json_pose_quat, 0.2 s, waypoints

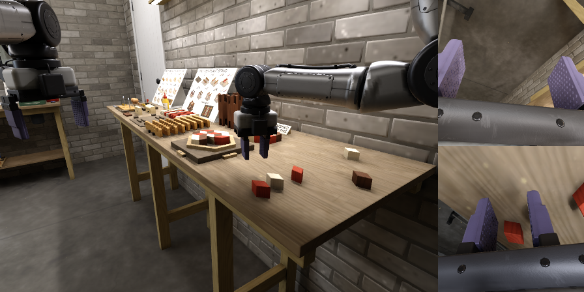R 257 -223 67, 0 0 -100, -74 -67 0, 36. L 517 106 178, 0 0 -100, 0 -100 0, 94. Base. Camera 0 294 274, 55 -78 -31, -82 -57 -3
{"right": {"position": [0.257, -0.223, 0.067], "rotation": [0.001, 0.915, -0.404, 0.003], "gripper": 0.036}, "left": {"position": [0.517, 0.106, 0.178], "rotation": [0.000, 1.000, 0.000, -0.001], "gripper": 0.094}, "base": [0.000, 0.000, 0.000]}

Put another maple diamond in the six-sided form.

{"right": {"position": [0.210, -0.206, 0.058], "rotation": [0.000, 0.918, -0.396, 0.000]}, "left": {"rotation": [0.000, 1.000, 0.000, 0.000]}}
